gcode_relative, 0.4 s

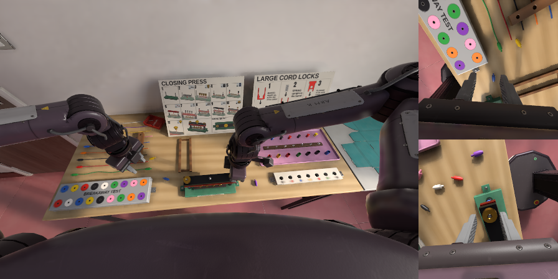R 328 -103 140, 0 0 -100, -99 14 0, 41. L 366 274 157, 0 0 -100, 90 -43 0, 42. Base. Head -2 56. Camera 126 -1 688, 55 -2 -83, -3 -100 0

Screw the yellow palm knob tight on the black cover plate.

T1 G91 G1 X30.8 Y-12.4 Z2.9 A0.0 B0.1 C22.8 S57.4
